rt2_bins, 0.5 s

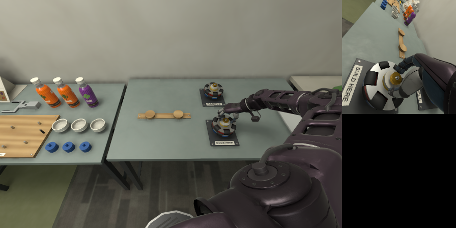R 360 -514 103, 0 0 -100, 83 56 0, 44, tips 12 11 104, 20 68 105, 5 67 105, -9 34 55, -18 33 50. Base. Head -31 50. Camera 116 -43 689, 55 -33 -77, -51 -86 0

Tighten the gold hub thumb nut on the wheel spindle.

0 128 131 129 128 128 129 166 128 134 128 128 120 128 128 122 128 128 128 128 128 128 128 128 128 128 128 128
